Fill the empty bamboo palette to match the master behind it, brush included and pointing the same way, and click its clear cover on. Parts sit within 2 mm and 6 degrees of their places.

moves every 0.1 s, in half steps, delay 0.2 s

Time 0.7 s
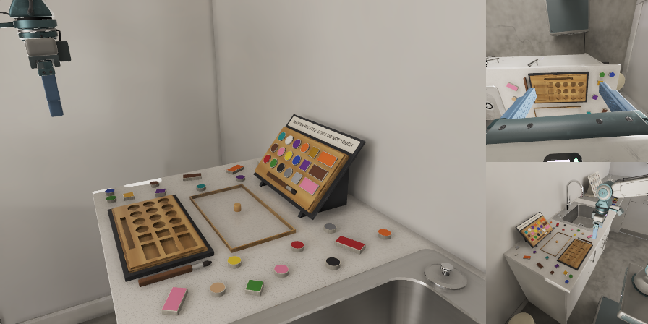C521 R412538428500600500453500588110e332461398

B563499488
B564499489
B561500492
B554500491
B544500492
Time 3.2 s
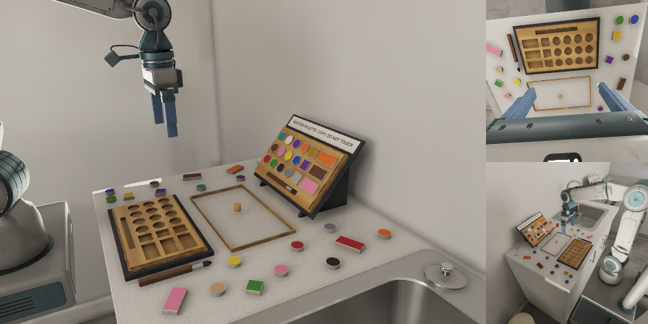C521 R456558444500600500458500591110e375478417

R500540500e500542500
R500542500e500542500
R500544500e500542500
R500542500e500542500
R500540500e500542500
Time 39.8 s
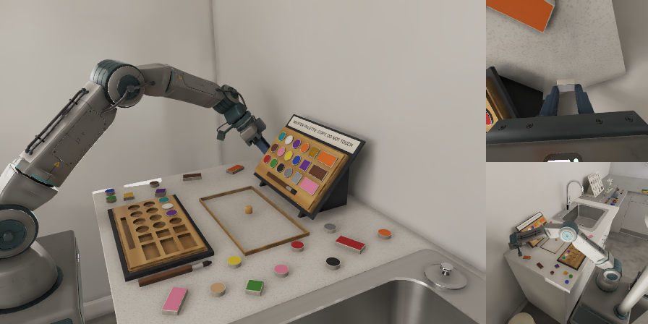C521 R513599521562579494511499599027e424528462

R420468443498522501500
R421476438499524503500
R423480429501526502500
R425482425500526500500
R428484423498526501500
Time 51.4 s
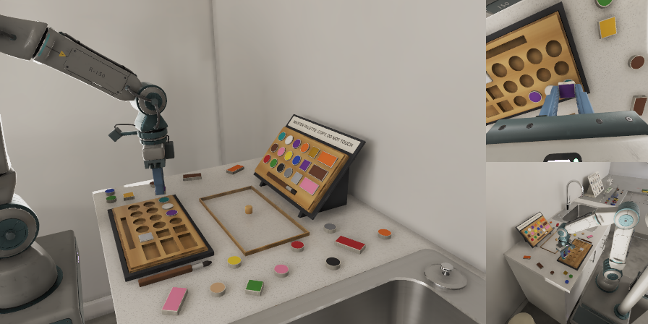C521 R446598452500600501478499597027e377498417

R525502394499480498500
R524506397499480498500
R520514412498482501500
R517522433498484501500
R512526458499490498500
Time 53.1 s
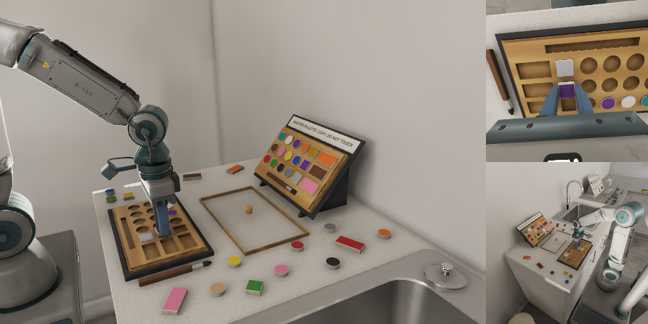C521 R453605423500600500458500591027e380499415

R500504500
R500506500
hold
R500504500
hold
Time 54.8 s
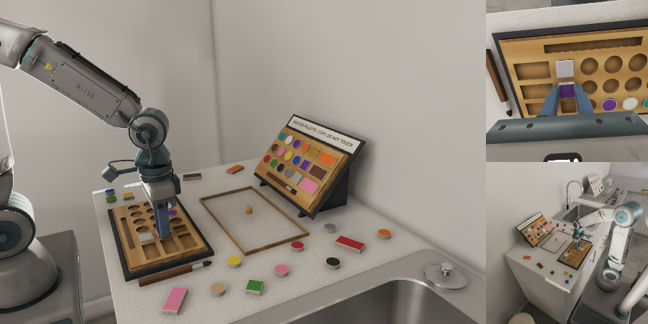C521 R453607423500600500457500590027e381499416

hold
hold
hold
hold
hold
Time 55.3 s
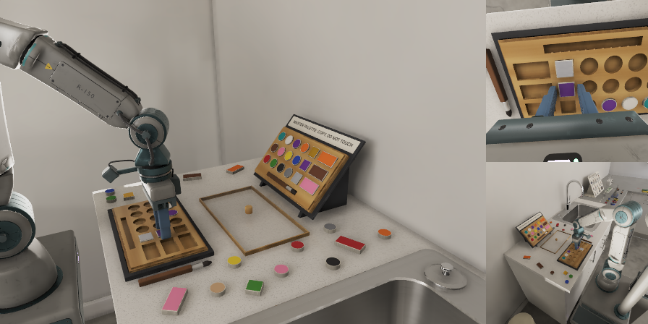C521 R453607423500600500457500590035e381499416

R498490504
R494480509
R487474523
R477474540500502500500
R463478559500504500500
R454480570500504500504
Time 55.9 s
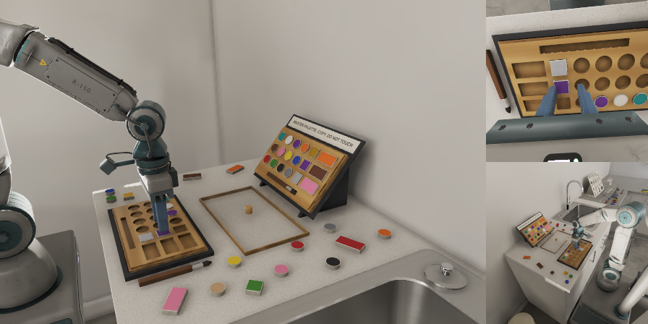C521 R449601429500600500458500591035e376498414

R449486578
R446494580500502500500
R445498583501504502500
R447500582501504502500
R449504581
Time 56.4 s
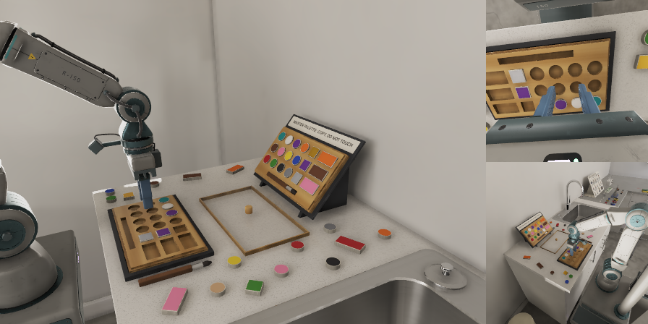C521 R435599450500600500461500592039e369499410

R447508579501502502500
R447512579501504502500
R451516577
R457524565502502499500
R466528550
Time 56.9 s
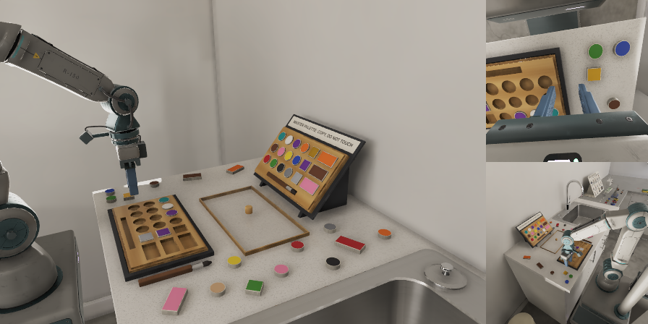C521 R423601468500600500463500593039e371498414

R479528529
R490522514
hold
R498504501
R500500500
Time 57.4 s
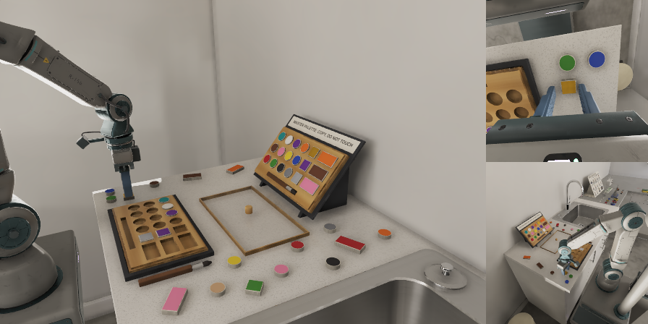C521 R418607476500600500464500593039e374498418

hold
R502500499
R500508500
R499514503
R499514503
R499510503
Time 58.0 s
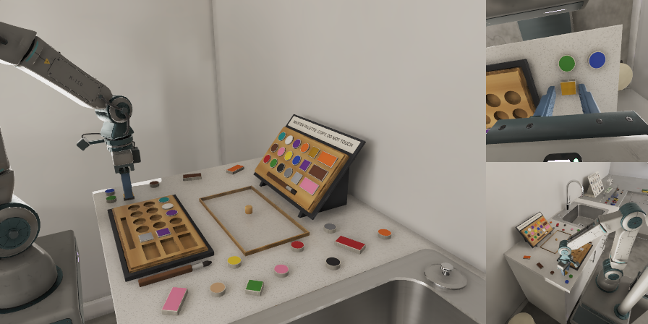C521 R418609476500600500464500593039e375498419

R500506500
hold
hold
hold
R500500500500500500497
hold
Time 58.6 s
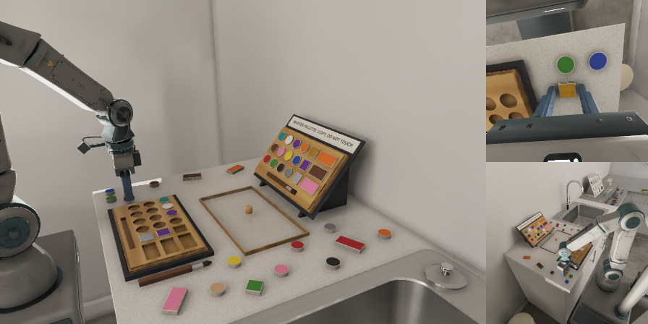C521 R418610476500600500464500593039e376498420

R500500500500500500497
hold
R500500500500500500497
hold
R500500500500500500497
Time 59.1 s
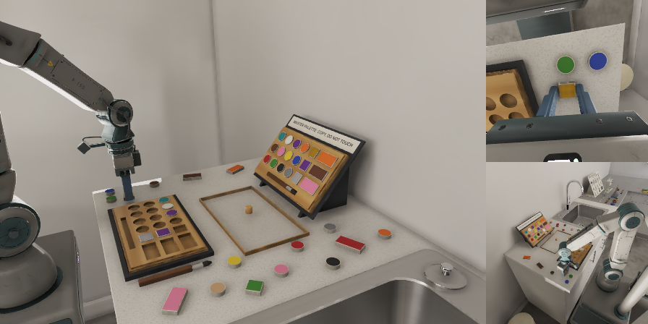C521 R418610476500600500464500593030e376498420

hold
R500500500500500500497
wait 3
R502490496
R506480491
R518472480
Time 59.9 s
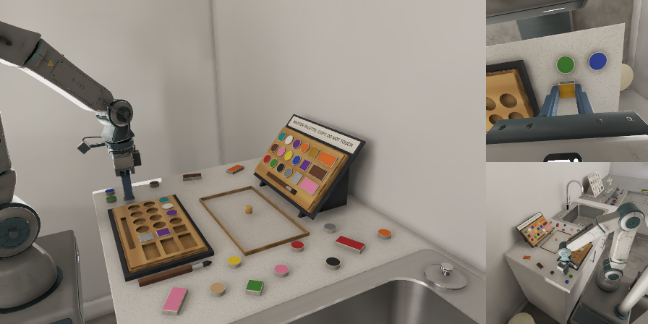C521 R418610476500600500463500593027e375498420

R531468467
R547466451500498500500
R557468437
R564474430500498500500
R566480426500498500500
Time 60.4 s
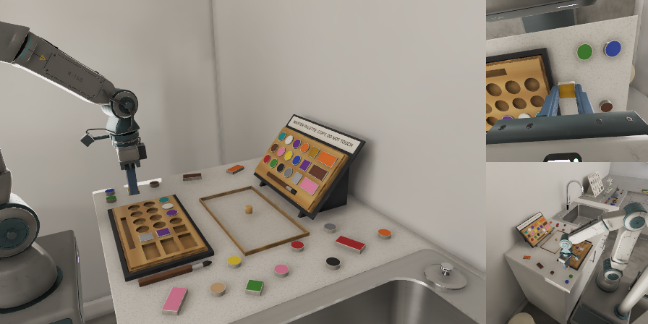C521 R429601464500600501462499593027e372498414

R568486425498496501500
R566490423
R565496425499498498500
R564498423499498498500
R565504425499496498500
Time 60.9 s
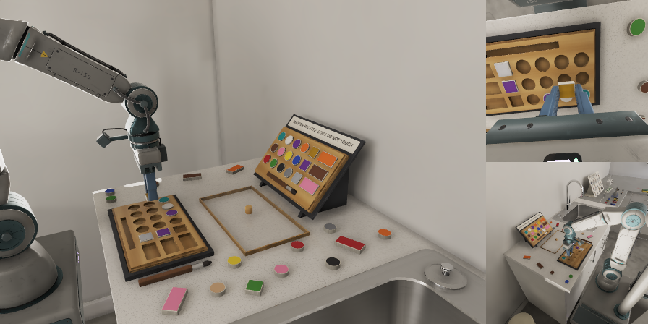C521 R445598447499600501460499592027e374498414

R564510427
R555518436499498498500
R543522449
R527522469500498500500
R515522483
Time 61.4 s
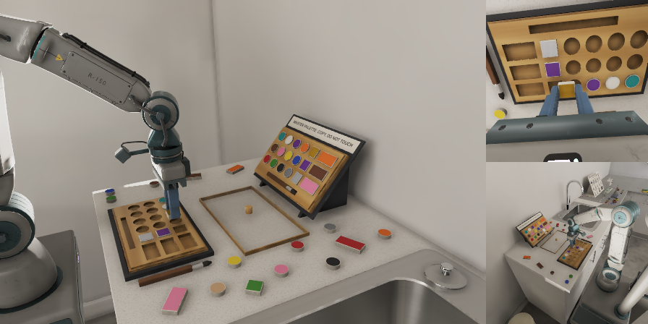C521 R460601430500600501458499591027e384499418

R507516493
R503510498
R500506500
R500504500
hold
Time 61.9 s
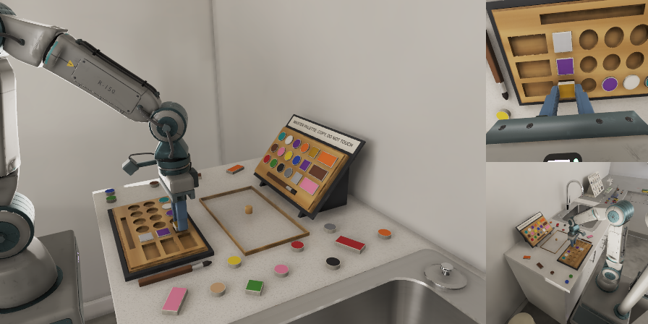C521 R462605427500600501458499591027e388500420

hold
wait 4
R498502501499500498500
R497502499
R499502498
R502504499
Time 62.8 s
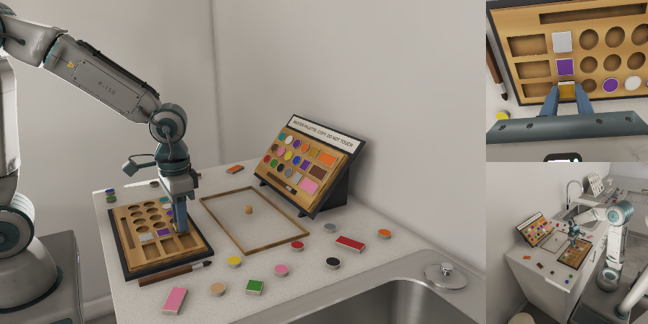C521 R461606427500600500458500591027e388500420

R503506501
R500504500
hold
hold
R500500500
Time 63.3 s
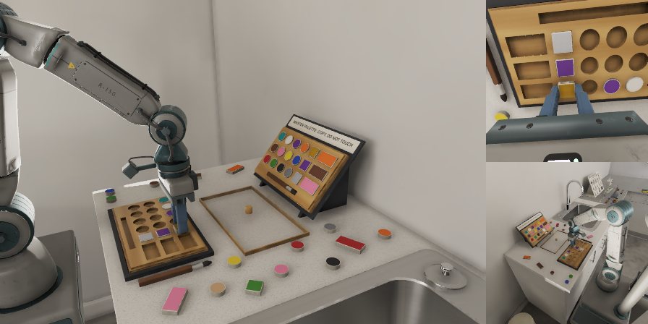C521 R462606427500600500458500591027e388500420

R500500500500500500508
hold
hold
hold
hold
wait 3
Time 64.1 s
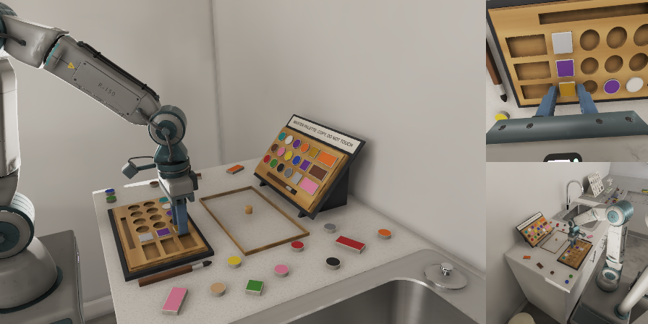C521 R462606427500600500458500591035e388500420

R501490497500502500500
R502480492500504500500
R504472473500512500500
R505470453500520500507
R508472429500526500500
R508478415501528502508
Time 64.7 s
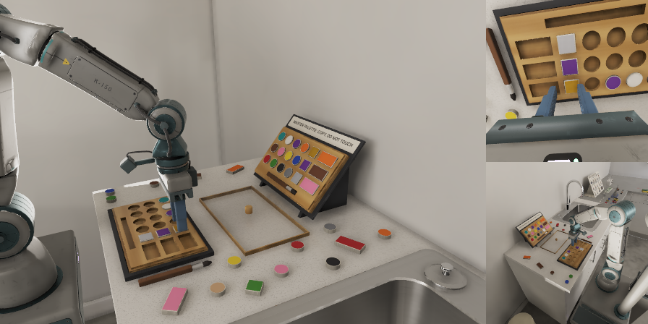C521 R463601420501600500468500595042e386499418

R507486403501530502500
R507492401500530500507
R509498402498532501500
R508506405498532501508
R509516407500530500500e544510504
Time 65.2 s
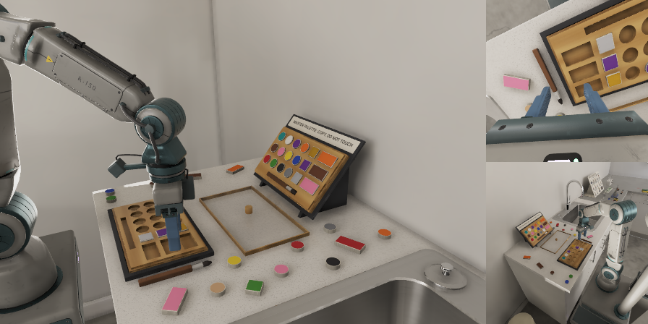C521 R465598398500600501492499600057e389500416

R510522408499528498503
R511528424498522501500
R510530440500518500500
R506530462
R502524482499504498500
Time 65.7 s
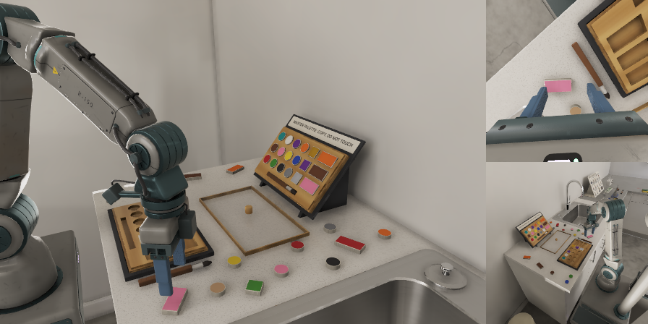C521 R468605376500600501516499599068e402503416

R499514496
hold
hold
hold
hold
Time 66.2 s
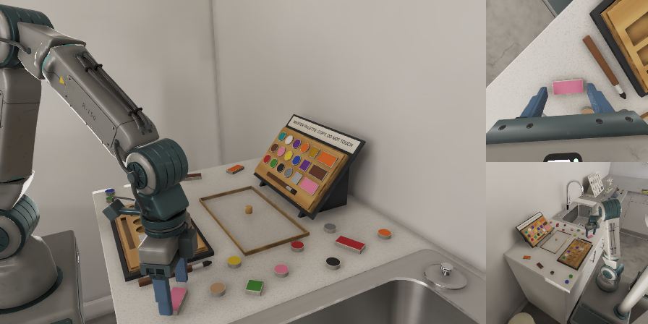C521 R468607375500600501516499599068e404504416

hold
R500506500
R500514500
R498514501
R498510501
hold
R501502502
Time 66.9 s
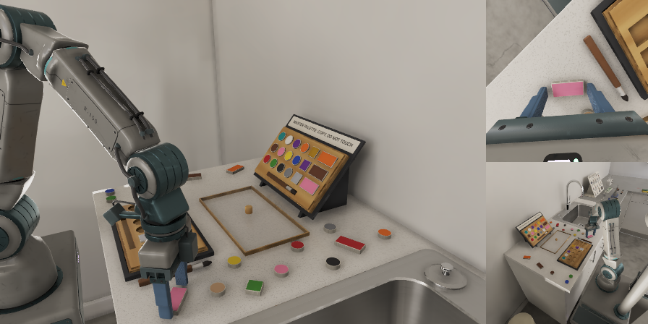C521 R467609375500600501516499599068e405504416

hold
hold
R500500500500500500497
hold
R500500500500500500497
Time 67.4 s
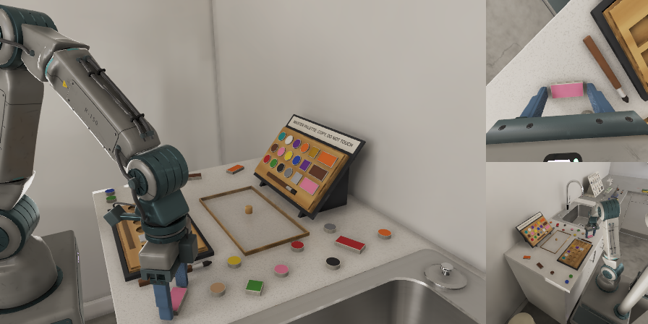C521 R468610375500600501516499599067e406504416

R500500500500500500497
R500500500500500500497
R500500500500500500497
R500500500500500500497
R500500500500500500497
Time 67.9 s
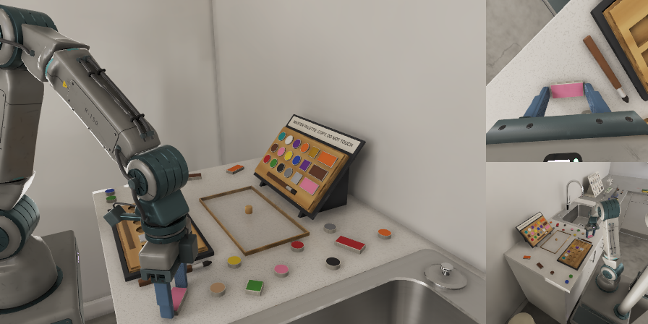C521 R468610375500600501516499599058e406504416

R500500500500500500497
R500500500500500500497
hold
R500500500500500500497
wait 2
R498490501
R496480505500498500500
R491468516500490500500
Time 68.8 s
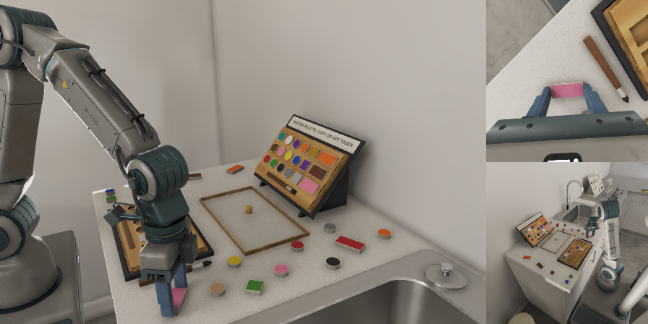C521 R467609375500600501516499599055e405504416

R486460529500482500500
R477458547500474500500
R468462563500468500500
R461472575500464500500
R457480580500464500500
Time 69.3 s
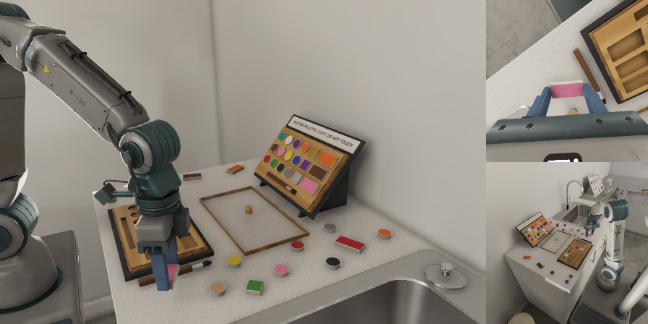C521 R463600384500600500498500600055e391500415

R457492580501464502500
R459504574501464502500
R467518561501468502500
R475526546500472500500
R488528528500480500500
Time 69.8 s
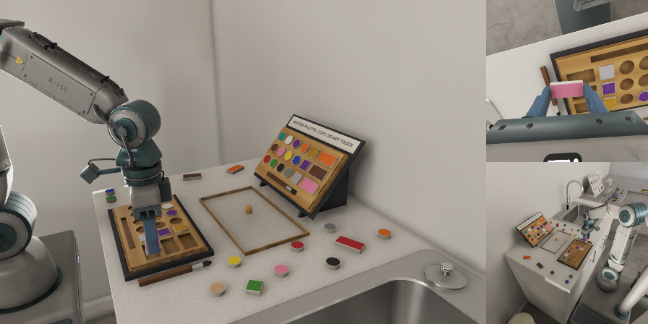C521 R452599403500600500467500594055e375499412

R495522513500490500500
R501516504
R501510502
R502506499
R500504500
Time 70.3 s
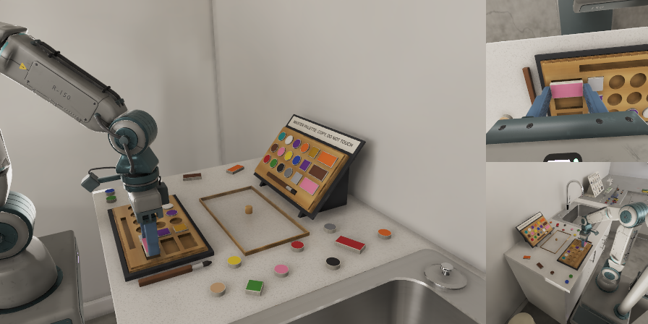C521 R450604407500600500458500591055e376499412

hold
hold
hold
R500500500500498500500
hold
R499502498
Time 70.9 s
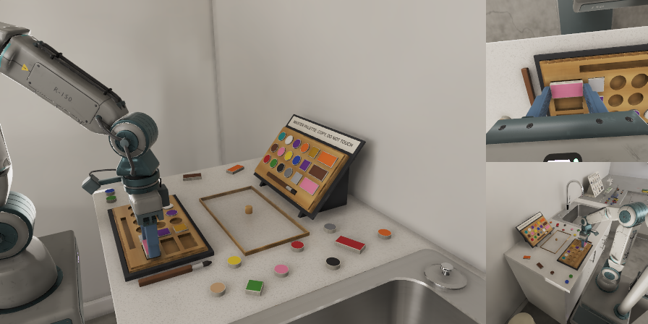C521 R450605407500600500458500591055e377499412

R499504498
R500504500
R500504500
hold
R500502500
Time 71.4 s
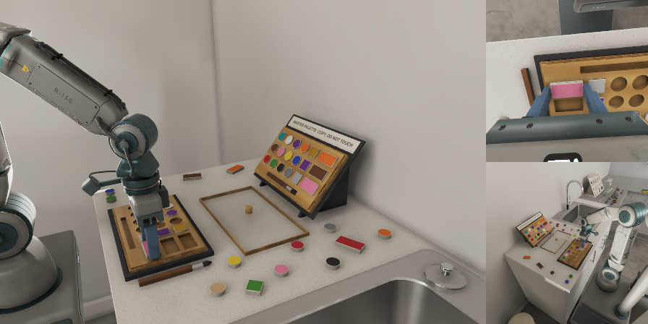C521 R450606407500600500457500591055e377499413

hold
hold
R500500500500500500506
hold
hold
hold
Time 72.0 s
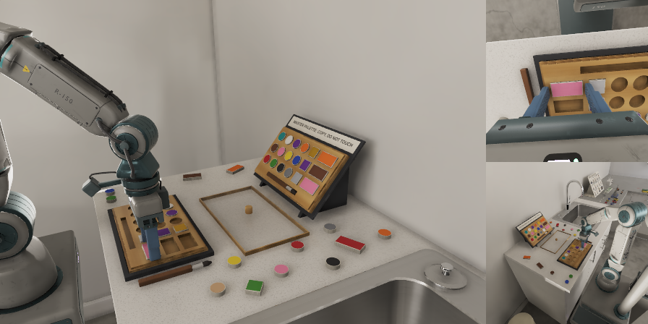C521 R450606407500600500458500591061e377499413

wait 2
R499492503
R498484508
R500476522500496500500
R503474537500490500500
R504476553500484500500
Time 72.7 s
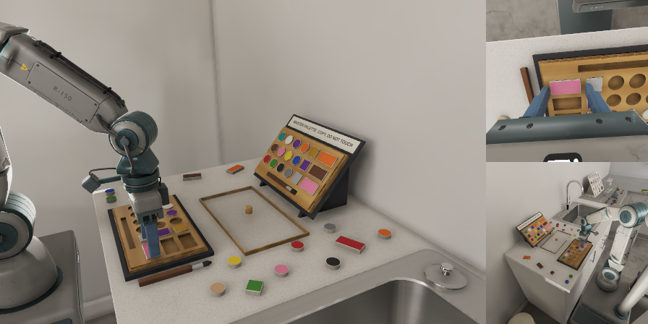C521 R450602410500600500456500590061e375499412

R503480565500478500500
R505482574501472502500
R507486578501470502504
R510488578500468500500
R508492576502468499500
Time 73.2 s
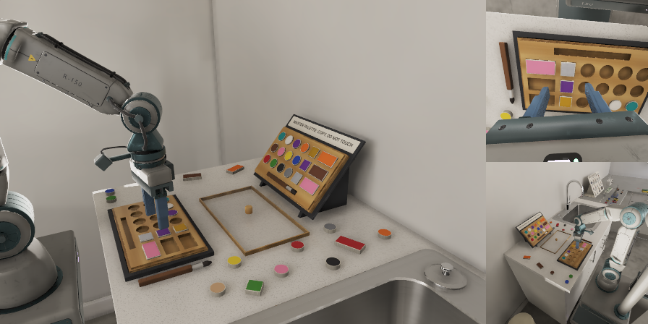C521 R451598426499600500439499579066e375499413

R507496578502466499500
R508498576500464500500
R507498578500464500500
R507498578501464502500
R507498578500462500500
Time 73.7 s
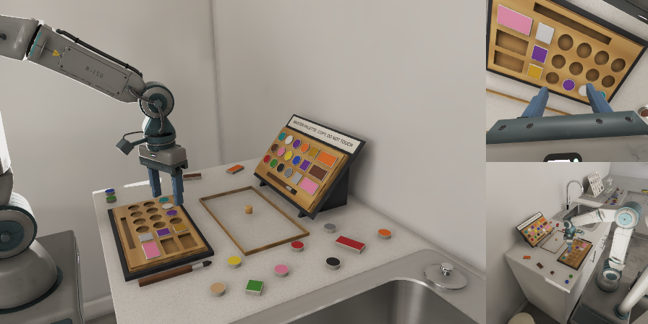C521 R453596448500600500416500554065e380499418

R508500579500462500500
R507500578502462499500
R507500575502464499504
R508502576502464499500
R507504578500466500500
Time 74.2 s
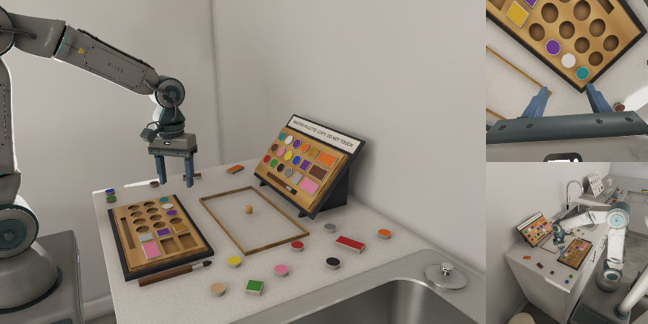C521 R455596468500600500403500522069e387500426

R507508578500468500500
R508510576500468500500
R508514576500470500500
R507516578500474500503
R505520574502478499500e524518549
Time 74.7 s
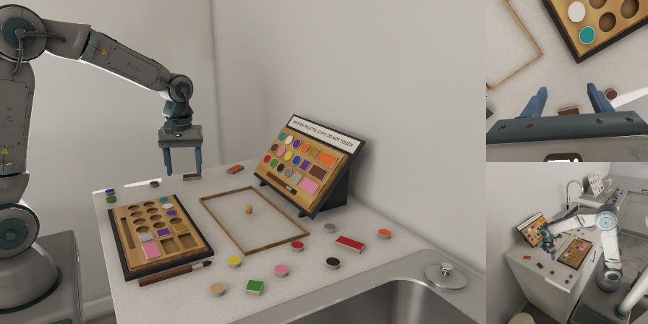C521 R457599487500600499400500496069e395503437

R504522570503484501497
R502524559502490499500
R503526544
R501524526500500500500
R502520513
